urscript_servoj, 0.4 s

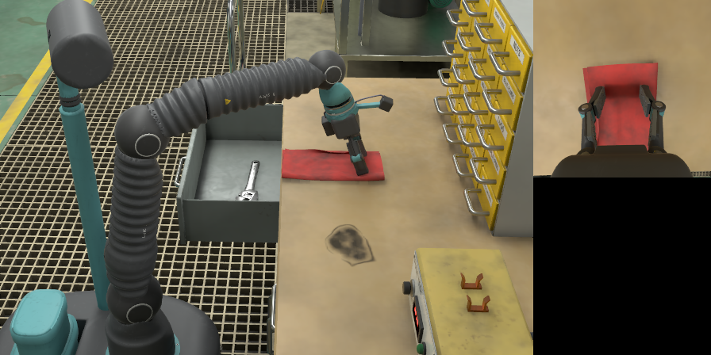R joints -22 3 83 -8 74 24, 554 164 183, 37 0 -93, -2 -100 0, 56. Torso joints 152. Camera 402 -1144 1044, -3 82 -57, 100 4 0
servoj([-0.3832, 0.0509, 1.4455, -0.1463, 1.3001, 0.4195])
rq_move(106)
set_torso([0.152])

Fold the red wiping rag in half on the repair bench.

servoj([-0.3939, 0.0425, 1.3728, -0.1395, 1.4095, 0.4155])
rq_move(107)
